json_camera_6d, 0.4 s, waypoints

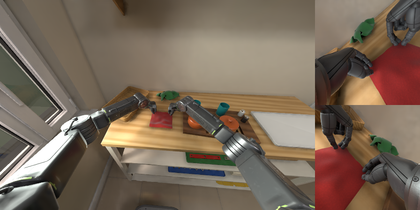R 92 59 745, -19 75 64, -15 -66 73, 4, tips 12 31 104, 20 47 105, 5 46 104, -8 34 55, -18 33 50. L -25 48 756, 18 77 61, -30 64 -71, 4, tips 13 -31 105, 20 -48 105, 5 -47 104, -9 -34 55, -18 -33 50. Base. Head 4 42. Camera 1417, 0 -74 -67
{"right": {"position": [0.092, 0.059, 0.745], "rotation": [-0.969, -0.043, -0.242, -0.153, -0.665, 0.732], "gripper": 0.004, "thumb": [0.012, 0.031, 0.104], "index": [0.020, 0.047, 0.105], "middle": [0.005, 0.046, 0.104], "ring": [-0.008, 0.034, 0.055], "little": [-0.018, 0.033, 0.050]}, "left": {"position": [-0.025, 0.048, 0.756], "rotation": [0.939, 0.055, -0.340, -0.295, 0.636, -0.713], "gripper": 0.004, "thumb": [0.013, -0.031, 0.105], "index": [0.020, -0.048, 0.105], "middle": [0.005, -0.047, 0.104], "ring": [-0.009, -0.034, 0.055], "little": [-0.018, -0.033, 0.050]}, "base": [0.000, 0.000, 0.000], "head": [0.070, 0.732]}

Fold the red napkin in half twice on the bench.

{"right": {"position": [0.095, 0.052, 0.738], "rotation": [-0.968, -0.038, -0.247, -0.161, -0.663, 0.731], "gripper": 0.012, "thumb": [0.012, 0.028, 0.104], "index": [0.020, 0.051, 0.105], "middle": [0.005, 0.055, 0.107], "ring": [-0.008, 0.034, 0.056], "little": [-0.018, 0.033, 0.051]}, "left": {"position": [-0.028, 0.041, 0.747], "rotation": [0.938, 0.053, -0.342, -0.295, 0.640, -0.710], "gripper": 0.012, "thumb": [0.012, -0.028, 0.104], "index": [0.020, -0.051, 0.105], "middle": [0.005, -0.054, 0.106], "ring": [-0.009, -0.035, 0.055], "little": [-0.018, -0.033, 0.050]}, "base": [0.000, 0.000, 0.000], "head": [0.070, 0.732]}
